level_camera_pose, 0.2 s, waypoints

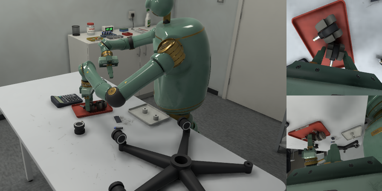R -167 551 1466, 24 67 -70, 94 0 33, 0. L -269 667 1303, 0 100 0, -6 0 -100, 54. Base. Camera 698, 1 42 91, 100 -3 0
R458638617524567430594500533000 L433667576500600500494500400054 B500500500

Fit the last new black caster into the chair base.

R458638616524567430595499532000 L433659576500600500493500400054
